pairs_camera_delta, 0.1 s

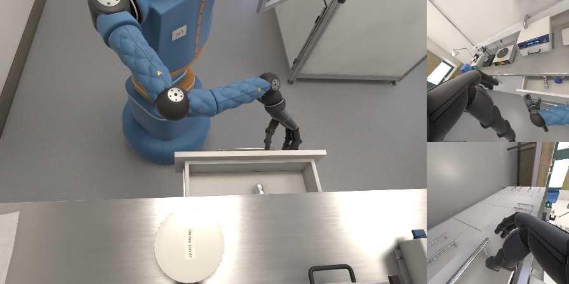R 218 16 890, -20 95 23, 92 11 37, 56, tips 17 10 124, 27 83 125, 6 83 125, -16 84 121. L 218 -331 531, -11 45 89, -75 -63 22, 96, tips 17 13 122, 29 -106 123, 6 -107 125, -18 -107 121. Camera 1604, 11 -45 -89

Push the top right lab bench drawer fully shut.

R: position x=+2 y=+43 z=-19 rotation rx=-5.5 ry=-0.2 rz=-0.9 grip=+1 thumb thumb_x=+0 thumb_y=+0 thumb_z=+0 index index_x=+0 index_y=+0 index_z=+0 ring ring_x=+0 ring_y=+0 ring_z=+0 | L: position x=+0 y=+0 z=+0
